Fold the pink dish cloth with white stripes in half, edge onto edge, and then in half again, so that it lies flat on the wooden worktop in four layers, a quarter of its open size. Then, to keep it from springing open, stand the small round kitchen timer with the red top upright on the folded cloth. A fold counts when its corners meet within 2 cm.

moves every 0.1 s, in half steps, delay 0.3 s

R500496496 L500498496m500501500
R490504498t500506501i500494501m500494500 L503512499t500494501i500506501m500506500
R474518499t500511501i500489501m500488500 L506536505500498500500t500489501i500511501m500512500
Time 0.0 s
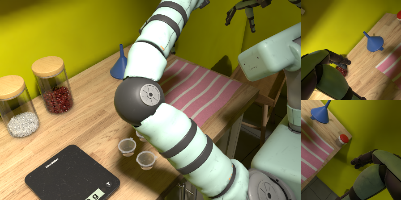C540 R575617490500600500425500566081t513490603i518589604m503590605e653615482 L502601431500600500575500433081t513510603i518411604m503410605e492584351

R456532500500498500500t500511501i500488501m500488500 L510560513t500489501i500512501m500512500
R443542501500496500500t500512500i500489500m500488500 L512578518500498500500t500488500i500511500m500512500
R436550500502496501500t500511500i500489500m500488500 L515590520t500489500i500511500m500512500
R434554501502496501500t500512500i500489500m500488500 L516596518501496498500t500488500i500511500m500512500
R439556499t500502500i500500499m500499500 L514594513t500498500i500500499m500501500
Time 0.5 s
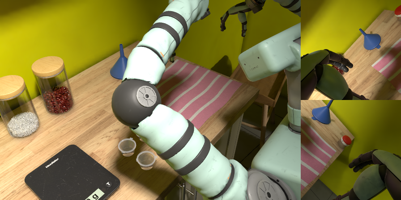C540 R568623491500600499425501566065t513500605i518577606m503578605e649617484 L504611433500600500575500434065t513500605i518423606m504422605e491586352

R448560499500498500500t501511499i500495499m500497499 L513592510500498500500t500489499i500505499m500503499
R463556499502496501500t500501500i500497500m500497500 L508582506500498500500t500499500i500503500m500503500e482542525
R479550497t500504500i500495500m500495500 L504566502t500496500i500505500m500505500e482542521
R494534495t500508499i500494500 L503542499503498499500t500492499i500506500
R500512496t501521495i500486497m500493498 Lt501479495i500514497m500507498
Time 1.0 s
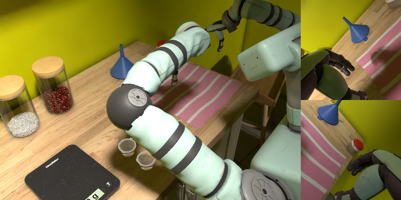C540 R552639491501600500423501563042t513513604i518567605m503568605e636626491 L507638438500600500577500436041t513487604i518433605m504432605e487594358

Rt500504500i500497500m500498500 L500498496500500500500t500496500i500503500m500502500
Rt499493501i500504501m500501500 L500496496t500507501i500496501m500499501
Rt499488502m500503501 Lm500497501
hold
hold
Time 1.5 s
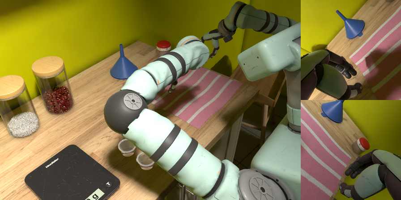C540 R550646491500600501422500563018t514527602i518556604m503561604e635631491 L508645439500600500578500437018t513473602i518444604m504440604e484600361

R500492496 L500494496
hold
hold
R501500498 L502500496
R502514501 L500514500
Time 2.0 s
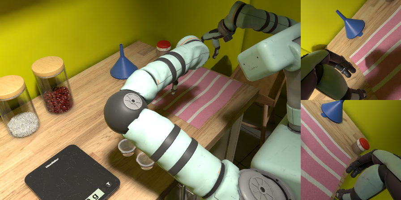C540 R550645491500600500422500563035t512515604i518563606m503564605e635631491 L507645439500600500578500437035t513485604i518437606m504437605e484600361

R503530503e505528502 L500530504
R502544505499500502500 L501544507
R502552505 L501552507
R502550501 L501550503
R501542498 L501542498
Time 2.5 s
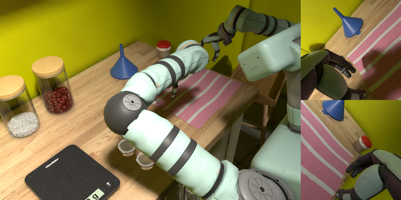C540 R550650492500600500422500563035t512515604i518563606m503564605e636633492 L507650440500600500578500437036t513485604i518437606m504437605e484601362

R501532498 L501532498
R501522498 L501522498
R502510496498500499500 L501512498
hold
L500496496
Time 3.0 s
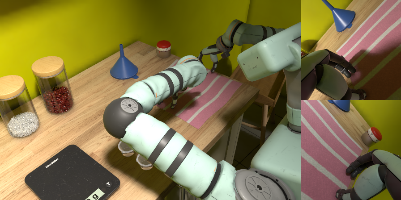C540 R550663493500600500422500563035t512515604i518563606m503564605e640639491 L508663441500600500578500437036t513485604i518437606m504437605e482608365

hold
hold
R499500497 L501500498
R499504497 L501502498
R501506498
R501508498i500501500 L499502497
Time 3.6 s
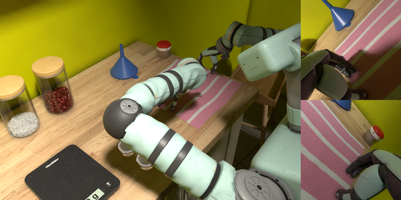C540 R551664493500600499422500563035t512515604i518563606m503564605e640640491 L508664441500600500578500437036t513485604i518437606m504437605e482609365

hold
L498504499
Lm500499500
L501504498
Ri500501500m500500501 Lt499500500i500499500
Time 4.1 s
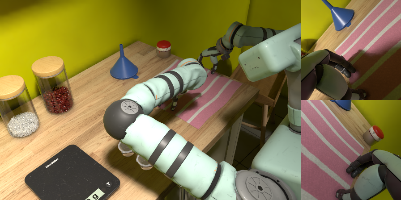C540 R551664493499600500422500563035t512515604i518563605m503564605e640641491 L508664441500600501578500437036t513485604i518437605m504437605e482609366

Rt501499501 Lm500499501
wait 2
R501506498t500505500i500496500m500495500 Lt500495500i500505500m500505500
hold
Rt500506500i500495500 Li500505500
Ri500495500m500496500 Lt500496500i500505500m500505500
Rt500506499m500496500 Lt500496500i500505500
Rt500506499i500495500m500496500 Lt500496500i500505500m500504500
Ri500495500m500496500 Lt500496500i500505500m500504500
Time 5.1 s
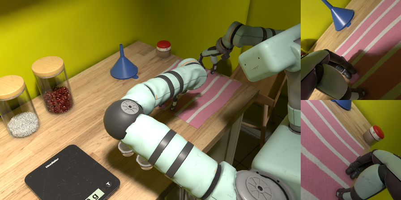C540 R551664493500600499422500563030t512517605i518560605m504559605e640640491 L508664441500600500578500437028t513482604i518440605m504441605e482609366

Rt500504500m500496500 Lt500495500i500505500m500504500
Rt500503500i500496500m500496500 L499502497t500495500i500505500m500504500
Rt500503500i500496500m500496500 Lt500495500i500506500m500504500
Rt500504500i500496500m500496500 Lt500495500i500506500m500504500
Ri500496500m500496500 L501504498t500495500i500506500m500504500
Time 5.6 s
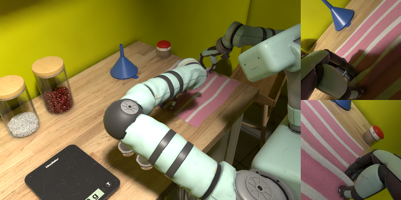C540 R550664493500600500422500563017t512523604i518554605m504553605e640641491 L508664441500600500578500437018t513478605i518447605m504447605e482609366

Rt500504500i500496500m500496500 Lt500495500i500506500m500504500
Rt500504500i500496500m500496500 Lt500495500i500506499m500504500
Rt500504500i500496500m500496500 Lt500494499i500506498m500504500
Rt500504500i500496500m500496500 Lt500494499i500506498m500504500
Rt500504500i500496500m500496501 L498504499t500498499m500505500
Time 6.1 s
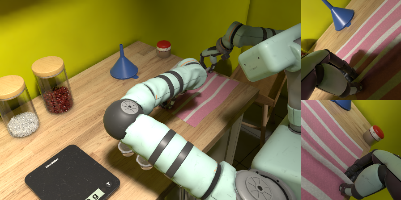C540 R551664493500600500422500563008t512527604i518548605m504547605e640640491 L508664441500600500578500437005t513471605i518455606m504453605e482609366

Rt500505500i500496500m500496501 Li499500500m500505500
R499508497t500501500i500495499m500495500 Li499500500m500505500
Rt501508498m500498499 Lt500490497i499504498m500501498
R501508498t502521492i498487494m500494496 Lt502478492i499513494m500504496
R501506498t504533484i497480489m501490494 L499506497t504467484i498521489m501508494
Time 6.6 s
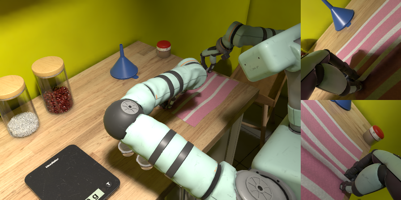C540 R551664493500600500422500563000t512530605i518543606m504542605e640640491 L508664441500600500578500437001t513471605i518458605m504458606e482609366

Rt505536481i496478488m501488494 Lt504466482i498522488m501510494
Ri494481489 Li500523488m502509495
Ri496480488m502488493
Li497523487
Rm501488493 Lt504467482m502507496
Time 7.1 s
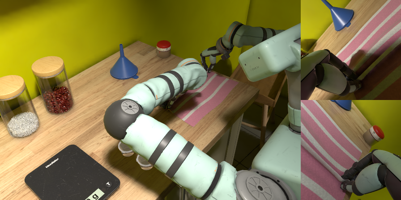C540 R551664493500600499422500563000t512531605i519540605m503541605e640640491 L508664441500600500578500437000t513468604i517458605m502461603e482609366

Li497524487
R503502499i497479488 L501502498
R504484495 L502482495m501508496
R504458491 L505458489498500499500
R508432482494500493500 L510432483494500493500
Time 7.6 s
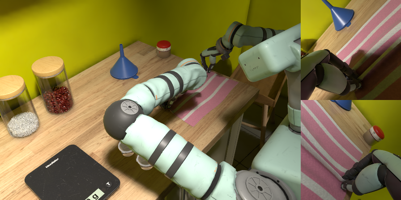C540 R550664493500600499422500563000t511532605i518540605m503541605e640640491 L508664441500600500578500437000t514468604i518458606m503461603e482609366

R514418473488500484500 L513418475487500485500
R518414464484500477500 L518416464483500479500
R522420455480500476500 L522422455480500476500
R527426449478500475500 L527426449479500473500
R532430444479500473500 L532432444479500473500
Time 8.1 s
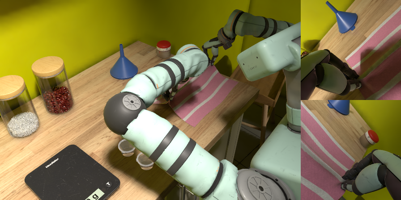C540 R552652490506600495423508563000t511532605i518540605m503541605e637632491 L510651438506600495578492437000t514468605i518458606m505461604e484601362

R534438438481500474500 L533440440480500476500
R532448438482500477500e488440482 L533450440481500478500
R528462447486500483500e512432473 L528464447485500485500
R522474460491500490500e525426463 L521476457490500489500
R515484476495500496500e518452473 L513486475
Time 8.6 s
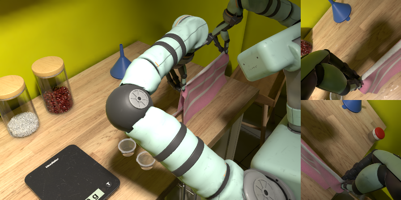C540 R561632475528593477428537559000t511532605i518540605m503541605e631615489 L518632424528593478572464441000t514468605i518458606m505461604e488590353

Re507484490
hold
hold
hold
hold
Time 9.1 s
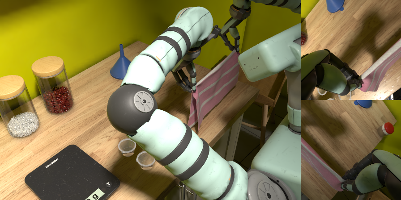C540 R566627466536588470431547556000t511532605i518540605m503541605e635601482 L524626414536589471569454444000t514468605i518458606m505461604e489586348

R502496495 L502498495
L502498495
hold
hold
hold
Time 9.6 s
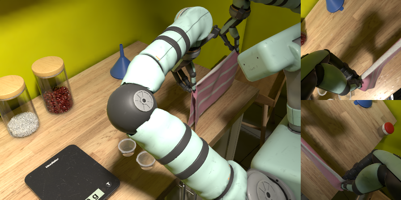C540 R566627466536588470431547556000t511532605i518540605m503541605e636601482 L524626415536588471569453444000t514468605i518458606m505461604e489586348

R502496496
hold
hold
hold
hold
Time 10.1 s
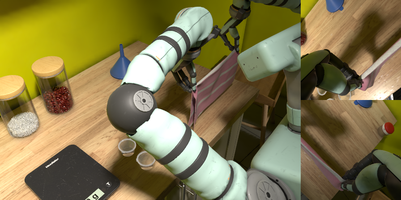C540 R566627466536588470431547556000t511532605i518540605m503541605e636601482 L524626415536588471569453444000t514468605i518458606m505461604e489586348

hold
hold
hold
hold
hold
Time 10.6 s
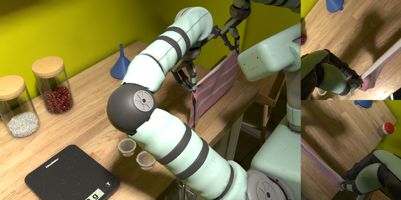C540 R566627466536588470431547556000t511532605i518540605m503541605e636601482 L524627415536588471569453444000t514468605i518458606m505461604e489586348

hold
hold
hold
hold
hold
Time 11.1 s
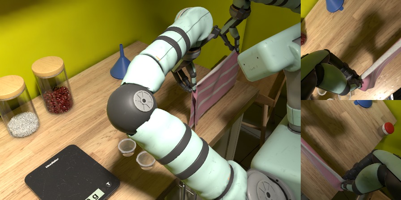C540 R566627466536588470431547556000t511532605i518540605m503541605e636601482 L524627415536588471569453444000t514468605i518458606m505461604e489586348

hold
hold
hold
hold
hold
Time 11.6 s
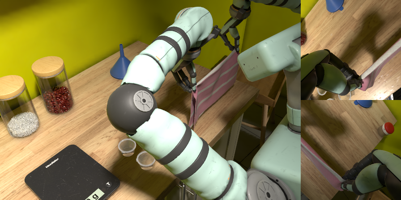C540 R566627466536588470431547556000t511532605i518540605m503541605e636601482 L524627415536588471569453444000t514468605i518458606m505461604e489586348

R481506513 L479506513
R458516530 L458516530
R445526541 L445526541
R442530546 L441530544e479542532
R443536545 L444536543
R447540540 L446542542
